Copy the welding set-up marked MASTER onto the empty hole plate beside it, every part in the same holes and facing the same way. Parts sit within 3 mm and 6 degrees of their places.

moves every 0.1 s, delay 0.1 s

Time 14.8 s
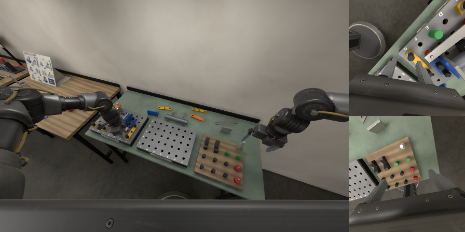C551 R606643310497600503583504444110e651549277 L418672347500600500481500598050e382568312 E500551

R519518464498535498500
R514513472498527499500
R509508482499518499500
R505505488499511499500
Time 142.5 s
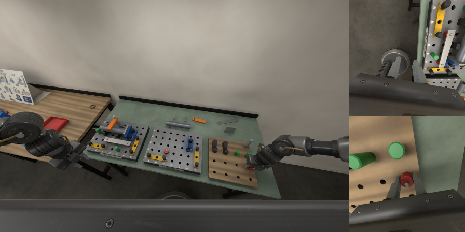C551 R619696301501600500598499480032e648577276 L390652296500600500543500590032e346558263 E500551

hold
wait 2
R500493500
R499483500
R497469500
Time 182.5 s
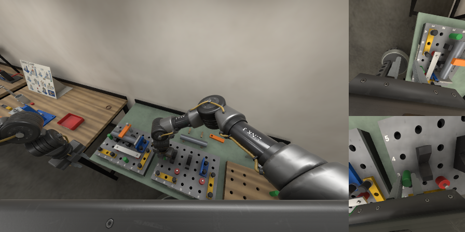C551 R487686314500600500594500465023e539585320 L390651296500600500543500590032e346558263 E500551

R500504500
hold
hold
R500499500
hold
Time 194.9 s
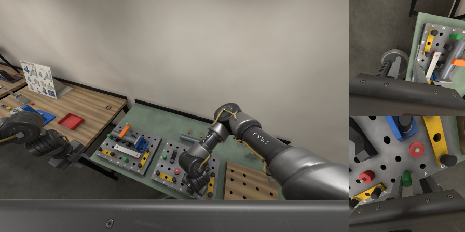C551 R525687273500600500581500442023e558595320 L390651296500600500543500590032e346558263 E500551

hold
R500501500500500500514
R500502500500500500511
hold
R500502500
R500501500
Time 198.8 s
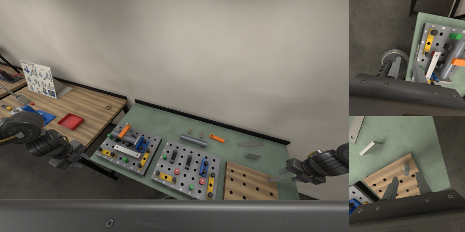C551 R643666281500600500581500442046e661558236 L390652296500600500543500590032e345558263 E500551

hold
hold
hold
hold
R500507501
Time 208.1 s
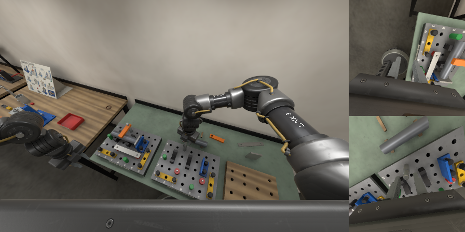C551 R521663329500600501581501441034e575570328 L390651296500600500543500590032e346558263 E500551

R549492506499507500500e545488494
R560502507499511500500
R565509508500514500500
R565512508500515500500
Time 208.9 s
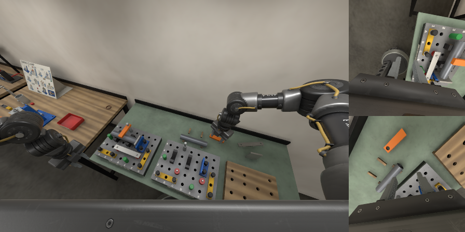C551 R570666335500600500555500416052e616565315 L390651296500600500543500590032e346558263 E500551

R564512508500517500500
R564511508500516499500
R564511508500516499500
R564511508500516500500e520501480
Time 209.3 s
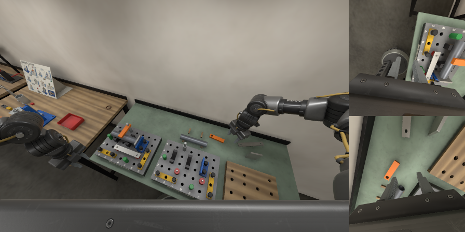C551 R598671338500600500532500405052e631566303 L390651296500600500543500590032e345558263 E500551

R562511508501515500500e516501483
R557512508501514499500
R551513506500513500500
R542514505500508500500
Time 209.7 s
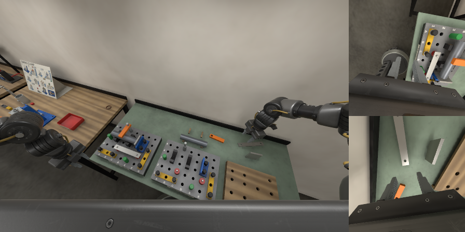C551 R623676341500600500511500401052e638568296 L390651296500600500543500590032e345558263 E500551

R533517505501504499500
R524522504
R518524502
R510521501500500500500
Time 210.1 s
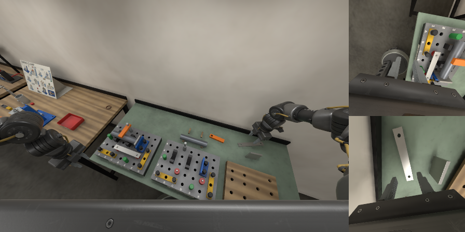C551 R637684343500600500505500400052e637573295 L390651296500600500543500590032e345558263 E500551

R503515500
R500507500
R500502500
hold
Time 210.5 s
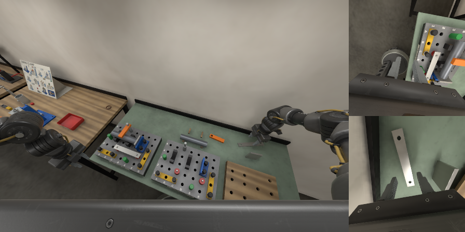C551 R639690343500600500505500400052e634578297 L390651296500600500543500590032e345558262 E500551

hold
hold
R500508500
R500518500
R500526500
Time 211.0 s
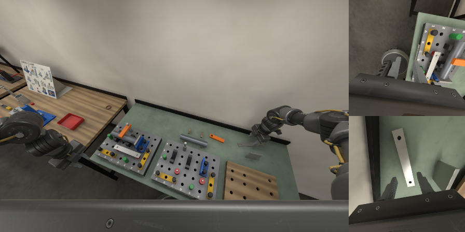C551 R639691343500600500505500400052e633579297 L390651296500600500543500590032e346558263 E500551

R500529500
R499526499
R499519499
R500510500
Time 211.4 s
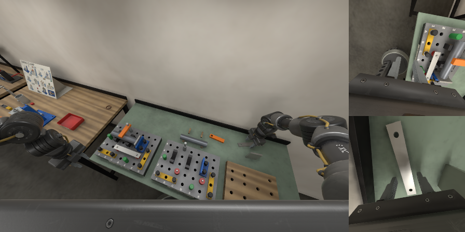C551 R638702343500600500505500400052e627589299 L390651296500600500543500590032e346558262 E500551

hold
hold
R500500500500500500464
hold
hold
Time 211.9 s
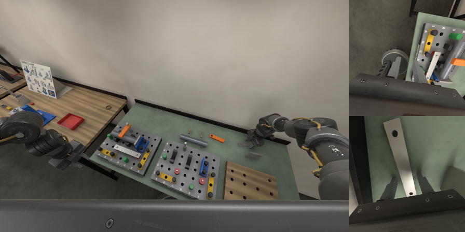C551 R638705343500600500505500400052e625592299 L390651296500600500543500590032e346558263 E500551

hold
hold
hold
hold
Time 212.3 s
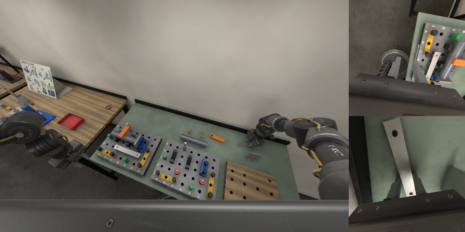C551 R638705343500600500505500400030e625592299 L390651296500600500543500590032e346558263 E500551

hold
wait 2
R500492500
R500483500
R499467499e521468496
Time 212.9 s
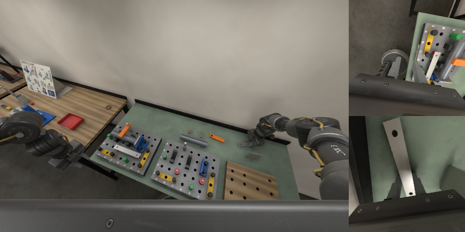C551 R638703343500600500505500400030e625591299 L390651296500600500543500590032e345558262 E500551

R497452498
R492443495
R484441493
R474447489
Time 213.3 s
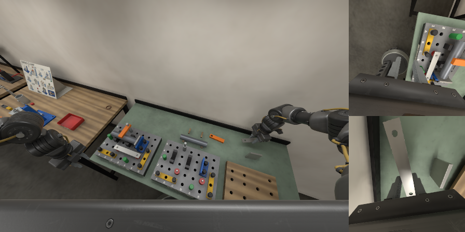C551 R636683342500600501505500400030e636575295 L390652296500600500543500590032e345558263 E500551

R465456484499501500500
R455471480499504500500
R448484476499506500500e502491499
R444493475500506500500
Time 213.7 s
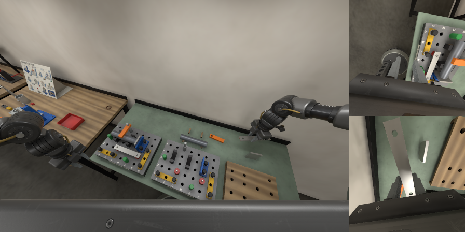C551 R620667335501600500501500400030e643564290 L390651296500600500543500590032e345558263 E500551

R443498474500506501500
R442500474499506501500
R444500473499506500500
R444499474500506500500e475509525
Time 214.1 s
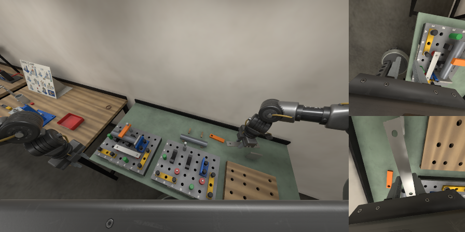C551 R595666324500600500491500400030e640565294 L390651296500600500543500590032e345558262 E500551

R443499474500506500500e470508529
R443500473499507500500e463510532
R443500473500507500500e457513533
R443499474500507500500e450514533
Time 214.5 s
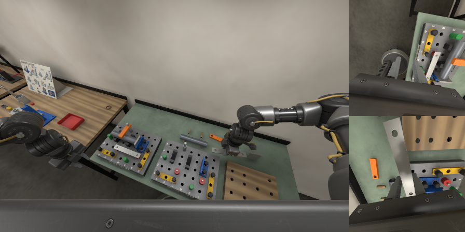C551 R571667312501600500482500402030e627570306 L390652296500600500543500590032e346558263 E500551

R442499474500506501500e440508534
R442499474500506501500e431501534
R445499474499506500500e427501528
R447500475499506500500e425500521
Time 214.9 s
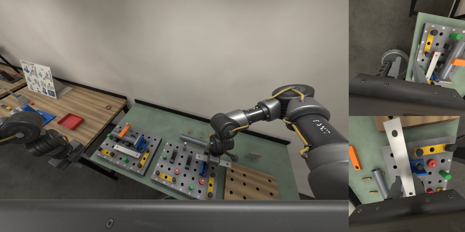C551 R547666301500600501473500404030e602573320 L390651296500600500543500590032e345558262 E500551

R451502477500506500500e428500514
R461504482500504500500e443504506
R469506485500503500500
R475509488
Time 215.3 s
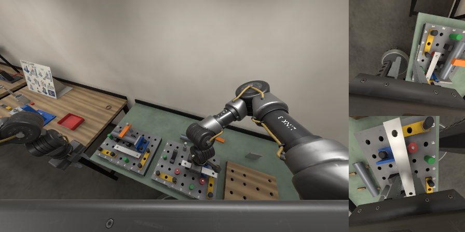C551 R528668293500600500466500406030e574574327 L390652296500600500543500590032e346558263 E500551

R479513489
R485519492
R490522495
R495520498
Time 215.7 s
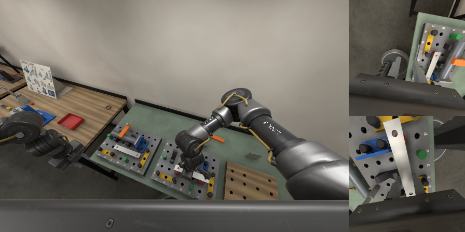C551 R519675289500600500465500406030e562581325 L390651296500600500543500590032e346558263 E500551

R499514499
R501507500
hold
hold
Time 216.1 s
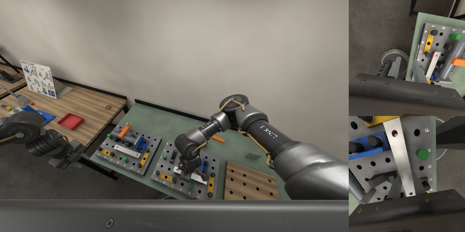C551 R518681288500600500465500406030e561587323 L390651296500600500543500590032e345558262 E500551

hold
hold
R500500500
R500503500499500499500
R500505500
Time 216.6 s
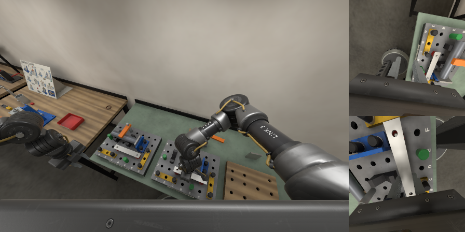C551 R518681288500600500465500406030e562587323 L390651296500600500543500590032e346558263 E500551

R500504500
R500504500
R500504500
R501504500
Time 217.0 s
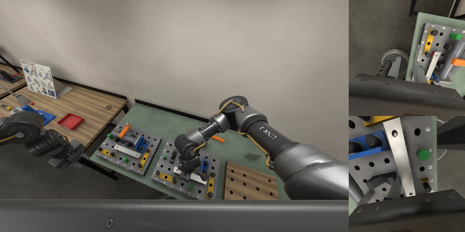C551 R518683288501600500465500406030e562589323 L390651296500600500543500590032e346558262 E500551

R501504500
R500504499
R500504499
R500504500
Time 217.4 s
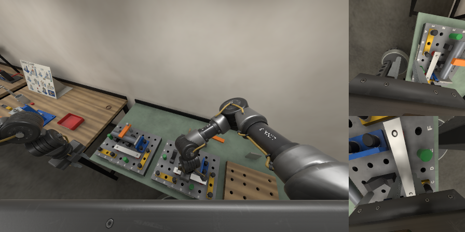C551 R518685288501600500465500406030e562591322 L390651296500600500543500590032e346558262 E500551

R500504500
R501503500
hold
hold
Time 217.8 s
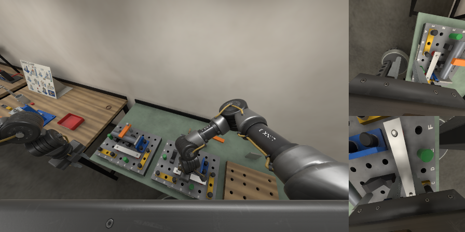C551 R518686289501600500465500406030e563592322 L390651296500600500543500590032e346558263 E500551

hold
R500499500
hold
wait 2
R501501500500500500515
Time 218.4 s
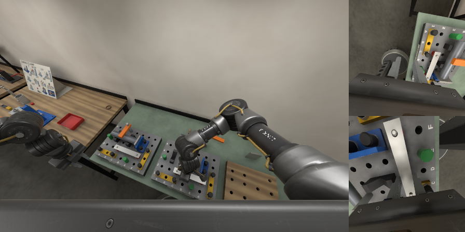C551 R518686288501600500465500406030e562591322 L390651296500600500543500590032e346558262 E500551

R501502500500500500511
R501503499
hold
hold
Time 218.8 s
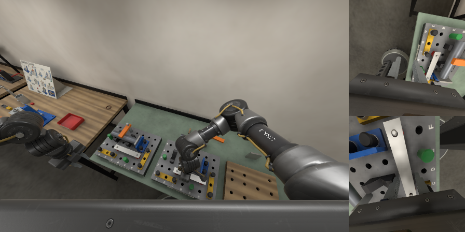C551 R518687289501600500465500406041e563592321 L390651296500600500543500590032e346558263 E500551

hold
R500497500
R500490500
R501480501
R504469502
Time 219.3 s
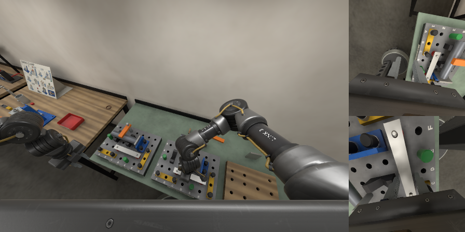C551 R518685288501600500465500406041e563591322 L390651296500600500543500590032e346558263 E500551

R512465503500500500491
R528470507
R544478511e547475506
R556488514500499500500e564480500
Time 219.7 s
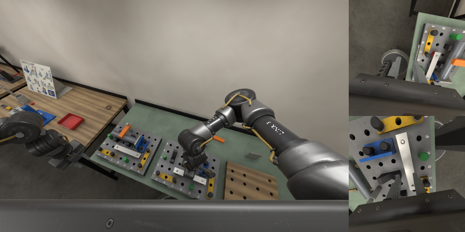C551 R524672290500600500465500406032e568581326 L390652296500600500543500590032e346558263 E500551

R561495516500498500500
R563499516499498500500
R563500516499498500500
R562500515500498500500
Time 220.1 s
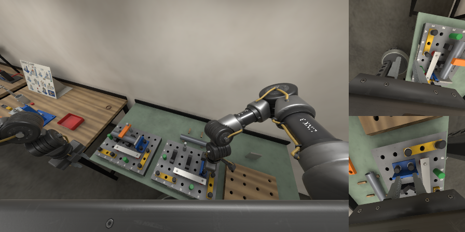C551 R549669296500600499467500406032e598574322 L390651296500600500543500590032e345558262 E500551

R562499515e568483462
R563500516500498500500
R562500516500498500500
R562500516500498500500
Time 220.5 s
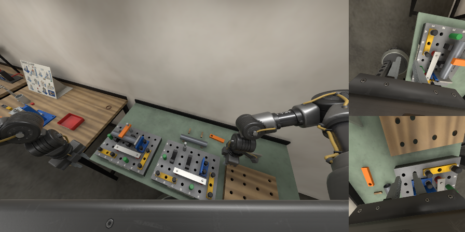C551 R576669303500600499469499405032e629568305 L390651296500600500543500590032e346558263 E500551

R562499516
R561499516501498499500
R561500516501498499500e523489467
R558501515500498500500
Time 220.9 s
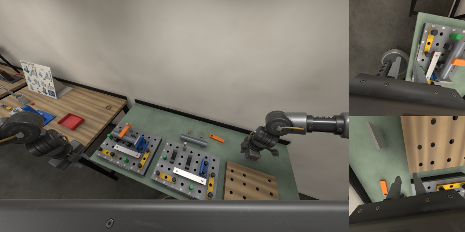C551 R602669310500600499472499404032e646563286 L390651296500600500543500590032e345558263 E500551

R552503514
R543507511
R534512509500499499500
R526518507e500511498
